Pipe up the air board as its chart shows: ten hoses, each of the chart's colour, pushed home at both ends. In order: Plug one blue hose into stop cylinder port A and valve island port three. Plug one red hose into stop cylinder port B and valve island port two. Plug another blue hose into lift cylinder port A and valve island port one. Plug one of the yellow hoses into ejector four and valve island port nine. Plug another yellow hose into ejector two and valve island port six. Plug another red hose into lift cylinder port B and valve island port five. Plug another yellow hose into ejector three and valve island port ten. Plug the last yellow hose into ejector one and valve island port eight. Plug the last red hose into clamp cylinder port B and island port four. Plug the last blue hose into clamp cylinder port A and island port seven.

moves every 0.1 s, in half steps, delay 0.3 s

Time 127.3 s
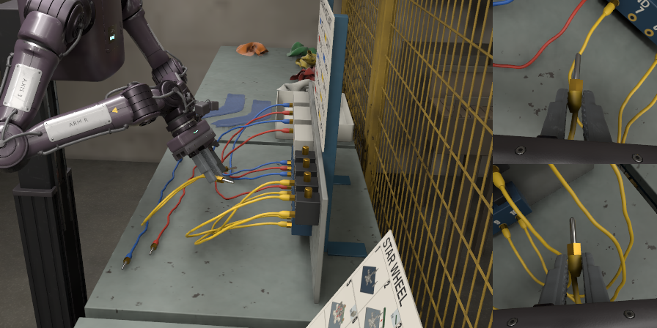C525 R491641541555581480455508411014e385614512 L491659583552585507542482411014e446615668

R561508553508472500500 L558540480492536494500
R561508547507472502500 L559538482493534495500e534474504
R558506540507474502500 L556538481492534497500
R551504532506480500500 L550536484493528498500
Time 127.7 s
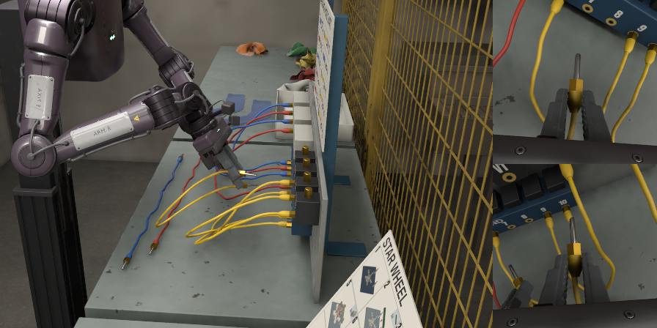C525 R504643554557582498477513403014e397623529 L505668577555583488516475404014e452611670

R540504523 L543528488496514498500
R525500513 L529518493
R508498503 L511506498
hold
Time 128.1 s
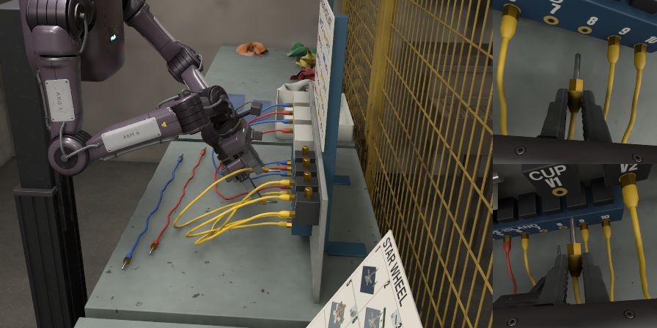C525 R517645562555583511494517402014e409625538 L517676573552581472494471404014e457607667

hold
hold
R508498503 L508498500
R518498502500498503500 L520498498
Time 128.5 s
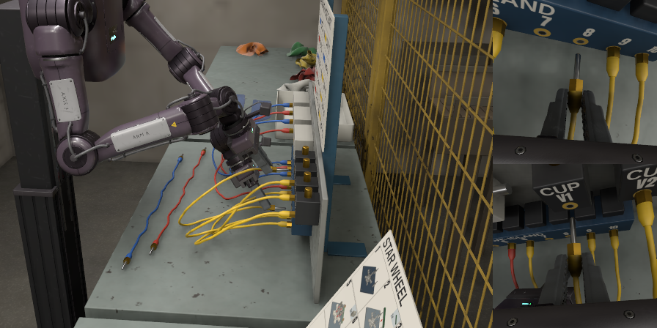C525 R520645563555583511494517402014e410625538 L520678572552580472494471405014e457607666

R521498500 L523498498
R520496501 L521498500
R511496501 L525494501
R507498502 L541492503e517482480
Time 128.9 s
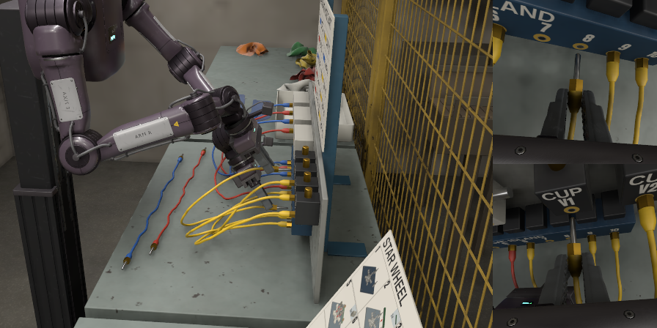C525 R522645563554583512494517402014e414624540 L523678571552580472494471405014e458606664

R507498502 L545492502
R511496501 L548492502
R521496500 L545492502
R533494500
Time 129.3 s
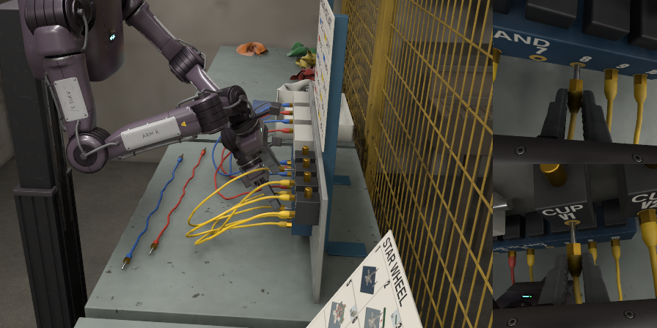C525 R525645562554583511494517402014e416624539 L528678571551581471493471405014e460604660

R540494499 L521492505
R543494499 L515490505
R538494500 L517490504
L518492505
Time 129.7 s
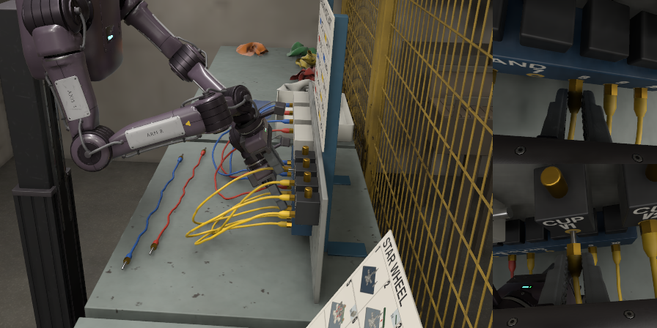C525 R528645562553584511495517402014e421623541 L531678571550582472493471404014e460603658

R514492501 L514492504
R507492502 L510492505
R507492502
hold
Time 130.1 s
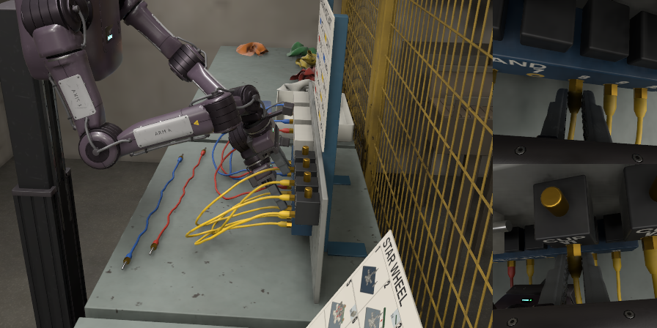C525 R531645562552585511494517402014e424622541 L531678571550582472493471405014e460603658

hold
R508492503500500494510 L511492506500498494510
R508492503500500494506 L511492506500498494506
L511490506499496496500
hold
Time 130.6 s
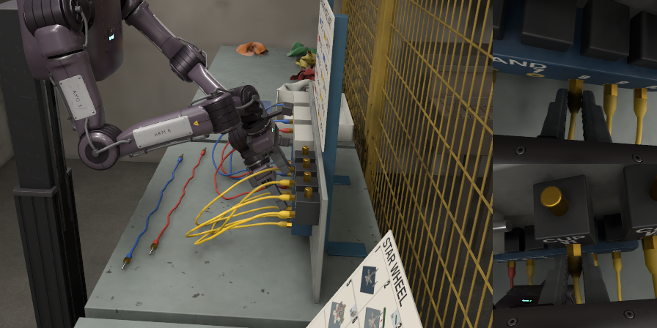C525 R531645562552585511494517402014e423622541 L531678571551581472493471405014e460603659

L497500503
hold
R483480499500502497500 L477490507
R471454494500506500500 L454476515500496500500
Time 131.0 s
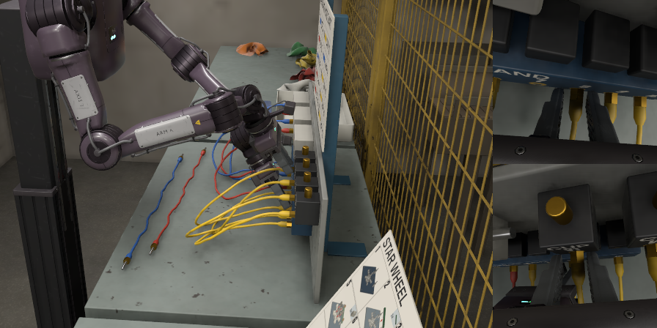C525 R533645563554584512495517402023e423622540 L533677571552581472494471405020e460603660

R457438491499516501500 L434464528501488501500
R443436487497528503500 L420460543504478502500e478518547
R430442485497536503500 L418460556506470503500e471520545
R420450483496538504500 L419460563506468503500
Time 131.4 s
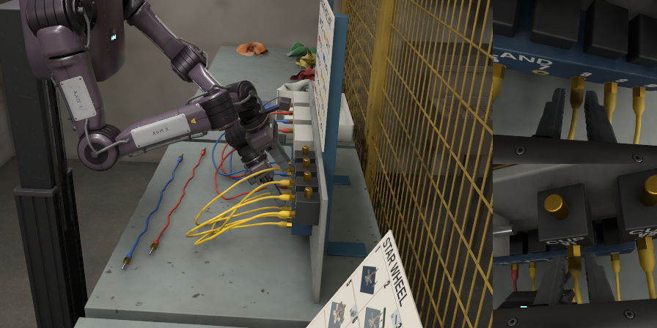C525 R528638561555583510491517402020e420624548 L526674573553581474497471404020e457606667

R413462482497538506500e462506524 L424464569507468505500
R409474483498538504500e457506512 L431466576505468506500
R407482484496538504500 L438470586507466505500
R404490484496538504500 L442474593507466505500
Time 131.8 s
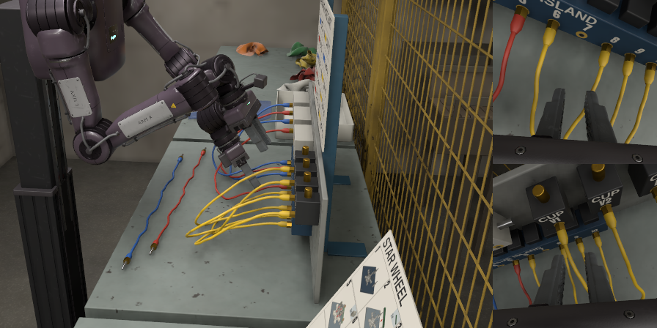C525 R513626557553584493465514407020e411625557 L508665586555583488518474405020e449611678

R402498484497538506500 L447476597507468505500
R402504487497538506500 L451478598507468505500
R413512487498536504500e444494448 L459482591506470503500
R432518491497528503500e459486402 L469488576506476503500
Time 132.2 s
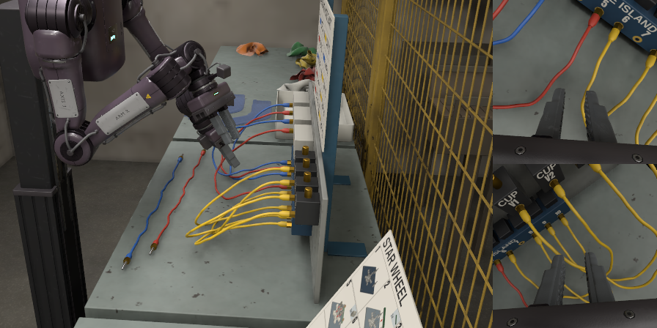C525 R492623553547585477440511421020e398626553 L495658605552585505542479412020e436615688

R445522493497522503500e480474359 L479492563506480503500
R451524491500522503500e502456342 L480492559506480503500
R452530492500522503500e521440351 L480492561504480502500
R452536495500522503500e545426362 L478492566504480502500e460492528
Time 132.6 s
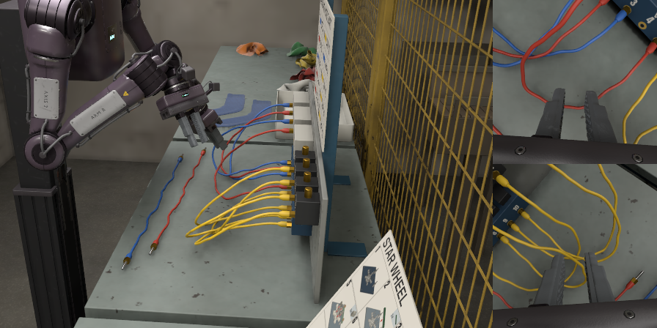C525 R475626551538585465423509437020e388623531 L486655623548586518559484421020e427615697

R452542495500524503500e555426388 L478492571503480503500e458494525
R452556492498528504500e534452439 L475494582504476504500
R451572493498534504500e509482481 L471496599507470505500
R453580496497538503500e498504504 L468500607506468503500
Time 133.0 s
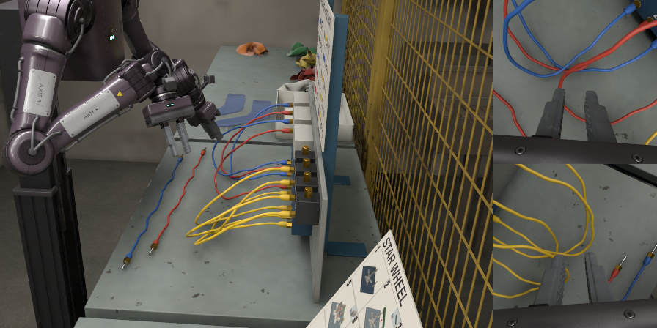C525 R465633549530586458413507451020e397607501 L482653637543586527571487430020e418613704

R460584498496538504500e498514515 L468506607506468503500
R469586499498536504500e497520524 L467518603507470505500
R476588497498536504500 L468530599507470505500
R480590499498536504500 L472546591507468505500
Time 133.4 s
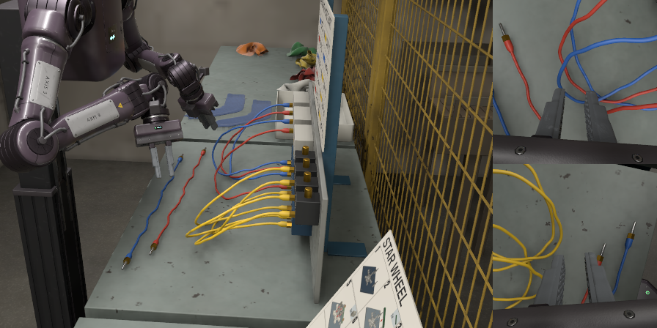C525 R455650548515585450403504477020e398606499 L476653659532586539585492448020e405607713

R486586499497534503500 L475562579507468505500
R490574498499524501500 L479574560506470503500
R494558500500512500500 L482580540506472503500
R496534501 L488570522504482502500
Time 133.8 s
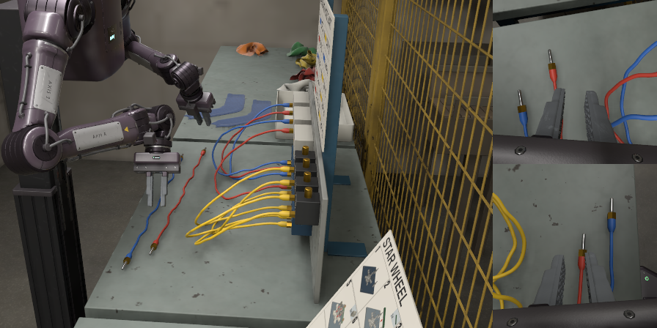C525 R450670547498584446400500505020e398612506 L469661680518585549595497469020e396602717

L494554508503492500500
R499500499 L497532503500498500500
hold
hold
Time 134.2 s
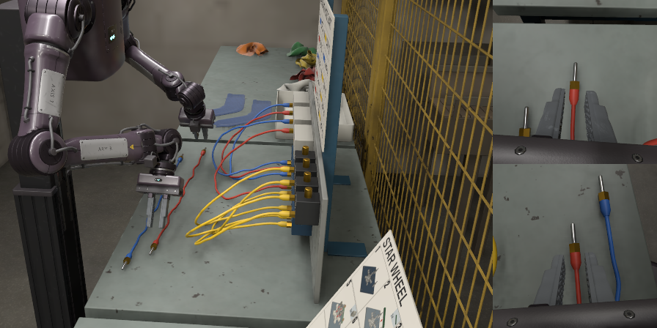C525 R449681547492584446401500513020e398614509 L466678689508584554599500486020e398605715

hold
hold
hold
L499498496
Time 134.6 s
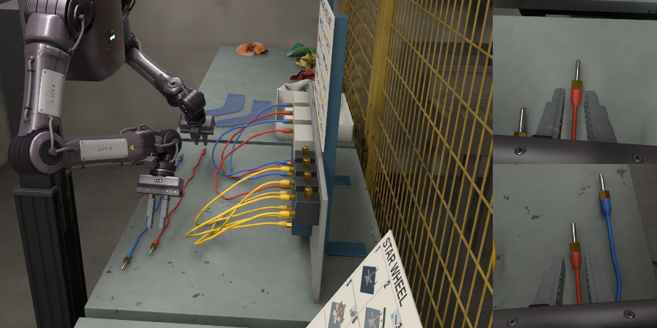C525 R449681547493584446401500513020e398614509 L466681689507584554599500487020e397605715

R500500497 L500498494
R502500496
hold
hold
R496504498 L497506500
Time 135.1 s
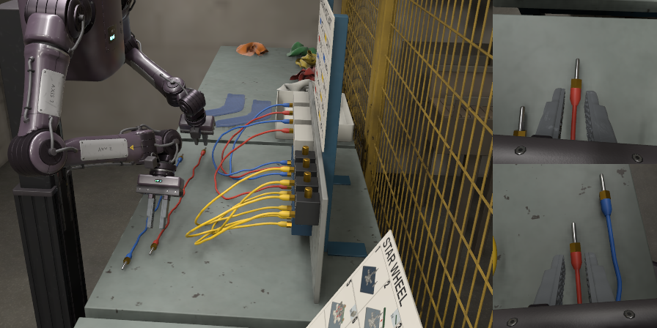C525 R450681547493584446401500513020e398614509 L467680688507584554599500487020e398605715

R493532493 L500534506
R492560488 L502558511500498500500
R495550491 L504548510
R497528494 L500528506
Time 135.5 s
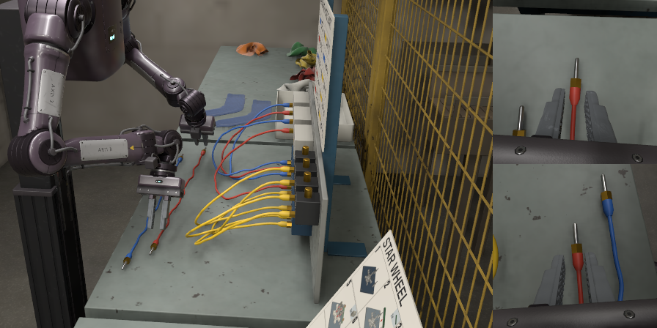C525 R449682547493584446401500513020e397614509 L467682688507584554599500486020e399606714

hold
L497502500
hold
R497504500501500501480 L497502500500500500480
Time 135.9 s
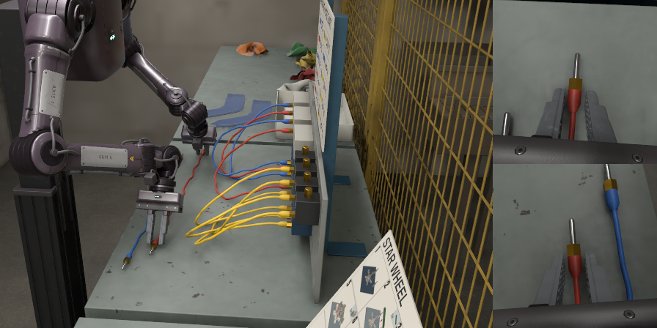C525 R449691545493584446401500513020e398614510 L467691690507584554599500488020e400607713

hold
hold
hold
hold
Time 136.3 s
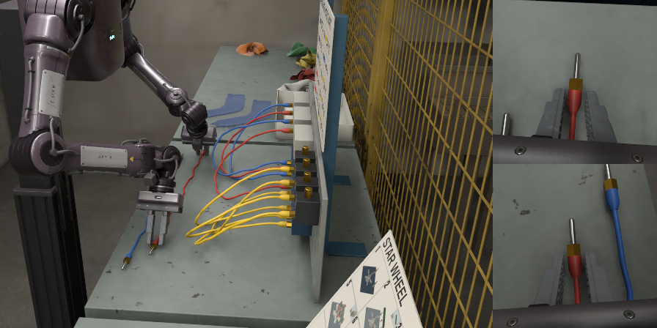C525 R449691545492584446401500513020e398614510 L467691690507584554599500488020e400607713

hold
R497488503500498500500 L499486496500502500500
R501460507501494499500 L500458492500504500500
R509436513503486497500 L501430483500512500500
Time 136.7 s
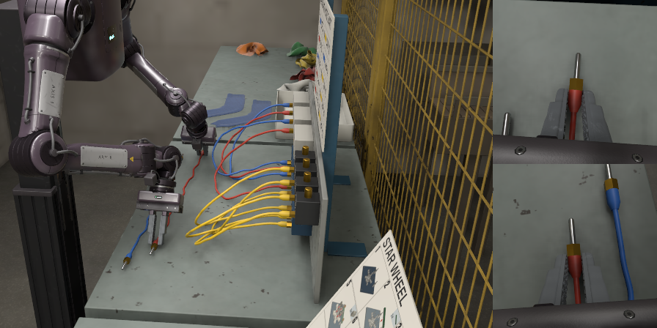C525 R449691545493584446401500513014e398614510 L467691690507584554599500488014e400607713

R515430516504474496500 L504414472500526500500
R525434518505466493500 L508412461500532500500
R533438521505464493500 L512416451500534500500e509486513
R538442525504462496500 L518424440500534500500e517498501
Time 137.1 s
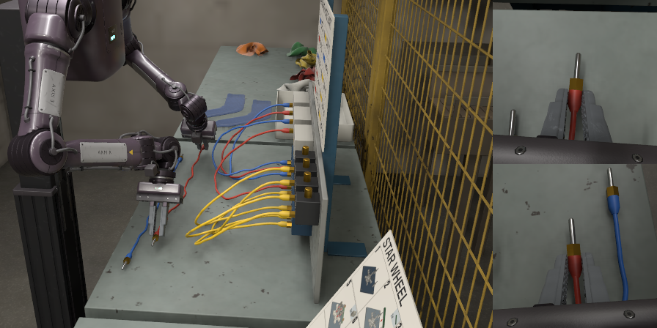C525 R451681547498585447400501505014e399611505 L468680687511584553598500480014e399603717

R544446528505464493500 L523430433500534500500e526510493
R548452529505464493500 L522440423500534500500e532522482
R551456532506464495500 L522448418500534500500
R552458534506464495500 L525456415500534500500
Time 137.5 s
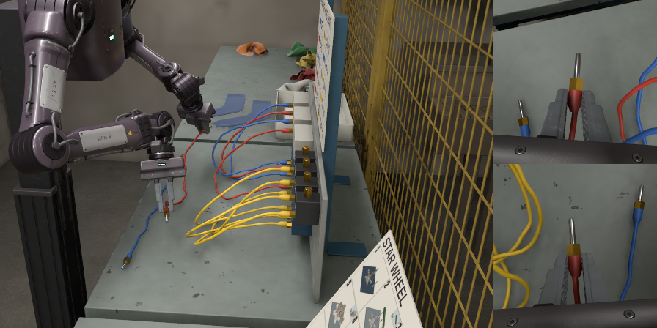C525 R458668552517586452403506476014e403608502 L472662676525584548589500455014e403602718

R554462535505462493500 L527462411500536500500
R556466535506464492500 L530470408500536500500
R559470535506464492500 L533480408500534500500
R561472537505464493500 L540490410500534500500
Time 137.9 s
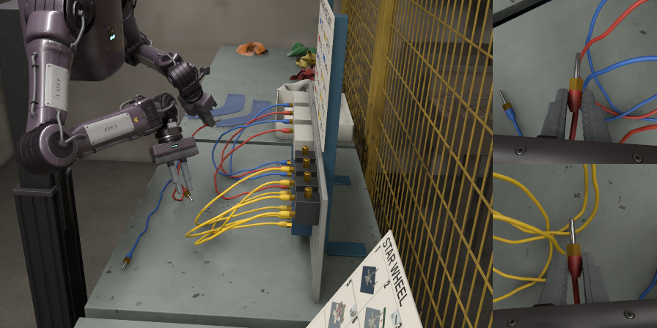C525 R470658560533587463414512450014e407609502 L478651657537584540574500433014e412609711

R561474537506464495500 L547502412499534499500
R559476538506464495500 L553516419497534500500
R558476540505462493500 L560528429497536500500
R560478540506462492500 L564540439499536499500
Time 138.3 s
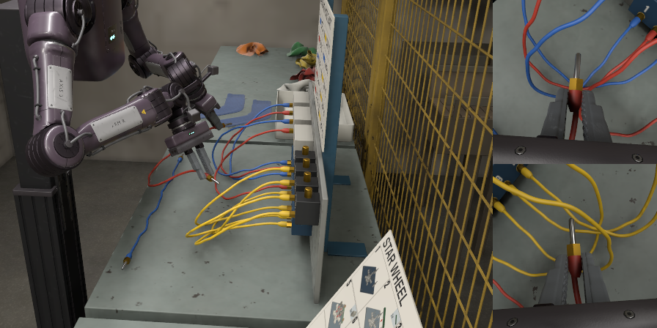C525 R484651568546586478432518429014e408612507 L487648637546584530553501415014e424615699

R560480540506464492500 L565550449500534500500
R560480540505464493500 L567558461499534501500
R559482538505464493500e507532582 L564564469497536500500
R559488538505464493500e517524582 L561566477497536500500
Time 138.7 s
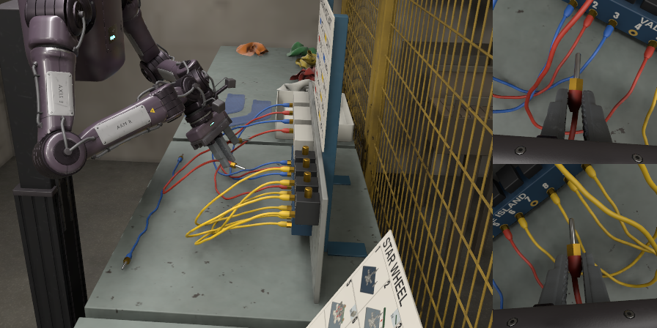C525 R498647577554584496456524413014e406619518 L501655621552584516528501404014e435614692

R562492538505464493500e530516578 L557564486497532500500
R555500534506470495500e540506556 L550558490497524500500
R546508523503484497500e541496522 L537546496499512501500
R531510513e534494504 L523528498500504500500
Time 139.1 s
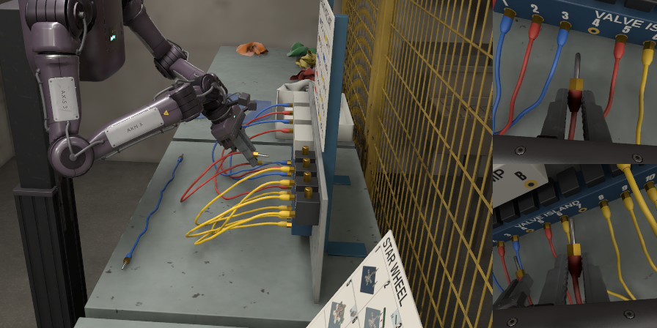C525 R512644585556581515483528406014e410624536 L515669614554584502502501400014e446608691

R511504503
hold
hold
L497500503
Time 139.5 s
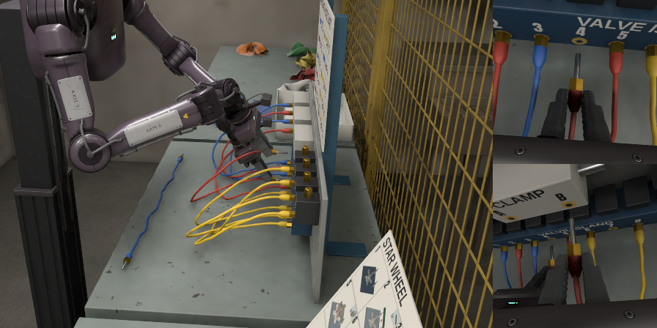C525 R522646590555580522494530405014e416624539 L523678613554584497493500400014e449607689

hold
hold
L499500501
L499500501
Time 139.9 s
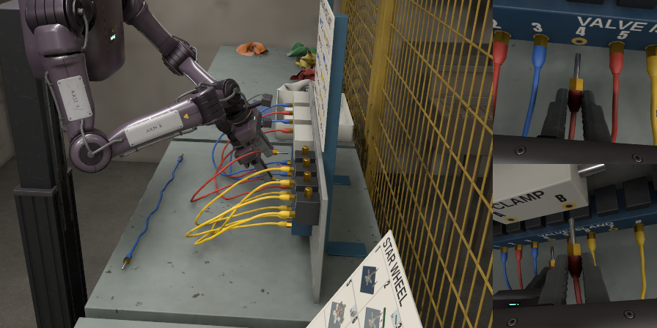C525 R522646590556580522494530405014e416624538 L523678613554584497493500400014e449607689

hold
hold
hold
R508498500 L509498498
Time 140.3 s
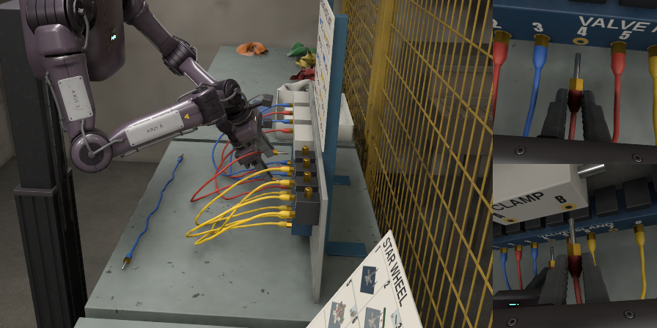C525 R522646590556580522494530405014e416624538 L523679614554584497494500400014e449607689

R520498501 L519496497
R521498500 L521494497
R518498499 L521496497
R513496499 L527496497e518492484
R510498499 L537494499
